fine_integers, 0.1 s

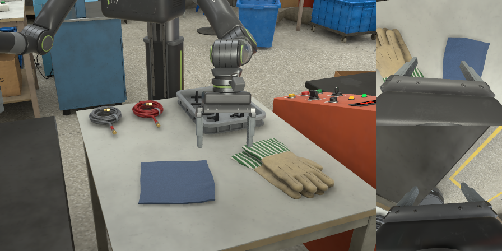R 641 -234 69, 0 0 -100, 0 -100 0, 110. L 617 555 109, 27 11 -95, 51 -86 4, 110. Camera 1412 830 570, -81 -38 -45, -42 91 0
64094,-23421,6914,31391,6,-31,11000,61721,55533,10929,-29567,-8251,-4636,11000

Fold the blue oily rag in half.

64073,-23392,6931,31404,7,-15,11000,63396,52934,10590,-29869,-8079,-4133,11000
